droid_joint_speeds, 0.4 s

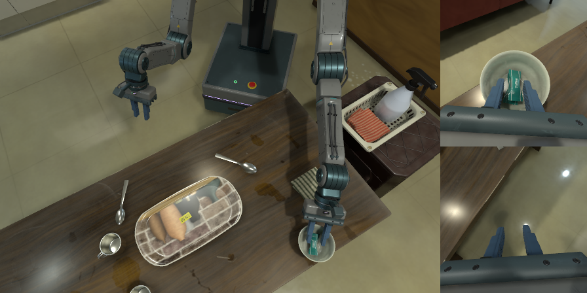R joints 35 3 95 2 -109 4, 685 -269 603, 34 -3 -94, -8 -100 0, 31. L joints 58 11 29 12 -39 -8, 933 396 542, 74 6 -67, 9 -100 0, 32. Torso joints 415. Camera 1104 171 1418, -41 -15 -90, -28 96 -3

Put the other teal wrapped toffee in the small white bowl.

[0.03, 0.00, 0.02, 0.00, -0.05, 0.00, 0.72, -0.02, 0.00, 0.09, -0.01, -0.07, 0.02, 0.71, 0.064]
